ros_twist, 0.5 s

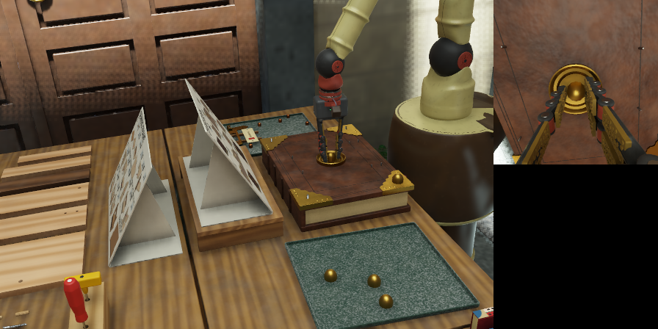R 463 -8 972, 0 0 -100, 95 -32 0, 28. Base. Camera 1263 1250 1720, -34 -82 -46, -91 42 -7

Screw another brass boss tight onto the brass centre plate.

twist: {linear: {x: 0.001, y: 0.000, z: -0.001}, angular: {x: 0.00, y: 0.00, z: -0.16}}
gripper: {position: 0.018}
cmd_vel: {linear: {x: 0.000, y: 0.000}, angular: {z: 0.000}}
